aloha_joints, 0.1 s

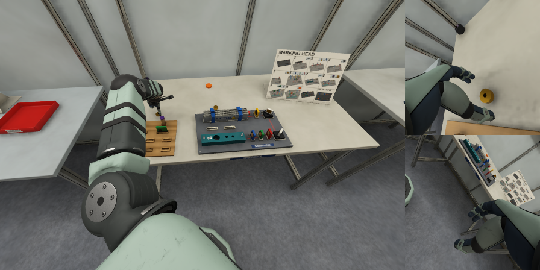R joints 149 36 -66 97 -69 -42 -80, 322 -483 183, 0 0 -100, 57 82 0, 51, tips 12 8 104, 20 71 105, 5 71 105, -8 34 56. L joints 112 52 0 58 29 -7 5, 448 698 45, 0 -1 -100, -26 -97 1, 72, tips 12 3 104, 20 -81 105, 5 -82 105, -8 -34 55. Torso joints 777. Base. Head 40 52. Camera 112 50 653, 47 40 -79, 64 -76 0
[1.960, 0.912, 0.003, 1.005, 0.508, -0.127, 0.095, 0.89, 0.012, 0.003, 0.104, 0.020, -0.081, 0.105, 0.005, -0.082, 0.105, -0.008, -0.034, 0.055, 2.597, 0.626, -1.157, 1.687, -1.202, -0.731, -1.400, 0.63, 0.012, 0.008, 0.104, 0.020, 0.071, 0.105, 0.005, 0.071, 0.105, -0.008, 0.034, 0.056, 0.777, 0.000, 0.000, 0.000, 0.700, 0.901]

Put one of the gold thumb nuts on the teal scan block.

[1.948, 0.912, 0.008, 1.007, 0.503, -0.115, 0.103, 0.89, 0.012, 0.003, 0.104, 0.020, -0.081, 0.105, 0.006, -0.082, 0.105, -0.008, -0.034, 0.056, 2.598, 0.626, -1.158, 1.688, -1.202, -0.731, -1.401, 0.63, 0.012, 0.007, 0.105, 0.020, 0.071, 0.105, 0.005, 0.071, 0.105, -0.008, 0.034, 0.056, 0.777, 0.000, 0.000, 0.000, 0.700, 0.901]
